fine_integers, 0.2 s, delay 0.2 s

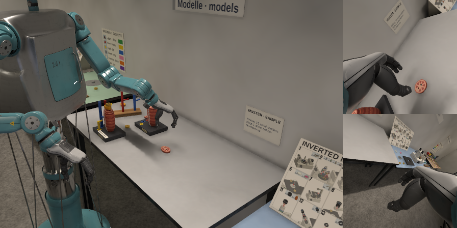R 367 -370 176, 1 0 -100, 100 0 1, 65, tips 15 7 125, 21 87 126, 4 87 125. L 522 149 134, 1 0 -100, -85 -53 -1, 56, tips 15 -11 124, 21 -82 126, 4 -82 126. Base. Camera 851 -1048 750, -22 89 -41, 97 25 0
36703,-36994,17606,22133,22182,161,6546,1507,671,12483,2101,8716,12565,418,8718,12533,52170,14900,13360,-27400,15221,-127,5602,1544,-1124,12443,2143,-8226,12569,365,-8226,12557,0,0,0

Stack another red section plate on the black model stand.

36711,-36993,17601,22134,22187,171,6539,1517,726,12479,2104,8653,12565,415,8698,12530,52305,14137,7012,-28836,12089,-87,5599,1532,-1173,12441,2146,-8245,12568,362,-8285,12550,-3,1,1
